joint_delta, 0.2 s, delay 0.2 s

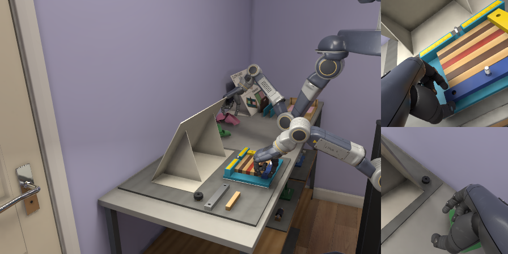R joints 43 33 14 99 23 -103 -16, 422 -487 163, 11 24 -97, 91 -42 0, 26, tips 15 18 125, 15 75 125, 6 43 74, -10 40 66, -21 39 60. L joints -18 15 -8 99 16 -77 -10, 439 -32 53, -6 -10 -99, -77 64 -2, 12, tips 15 -27 124, 16 -67 125, 6 -43 71, -10 -40 64, -21 -39 57. Torso joints 632. Base. Camera 903 924 596, -18 -93 -32, -98 20 -4

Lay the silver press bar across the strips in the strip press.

R500499500500500500500501t500500500m500500500r500500500l500500500 L504521502518504461506506t500504500i499497500m500500503r500500503l500500503 B500500500
